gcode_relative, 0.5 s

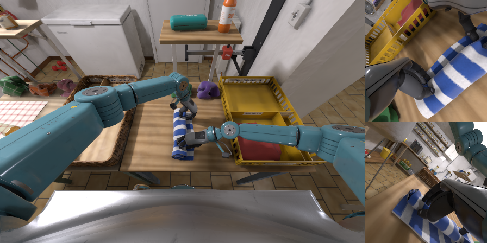R 337 -10 34, 1 40 -92, 0 92 40, 21, tips 15 29 124, 21 64 125, 4 65 125. L 507 -11 35, 0 35 -94, 0 94 35, 21, tips 16 -30 124, 21 -65 126, 4 -65 126. Base. Head 0 57. Camera 127 0 580, 54 0 -84, 0 -100 0

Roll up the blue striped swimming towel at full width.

T1 G91 G1 X-0.6 Y-2.6 Z8.5 A-11.4 B0.3 C0.1 S32.2
T1 M100 (thumb) 0.0 0.3 -0.1
T1 M100 (index) 0.0 5.2 -0.3
T1 M100 (middle) -0.1 3.4 -0.2
T2 G91 G1 X-0.3 Y-6.7 Z2.1 A-10.0 B0.0 C0.1 S30.3
T2 M100 (thumb) -0.4 2.5 -0.1
T2 M100 (index) 0.2 0.9 -0.3
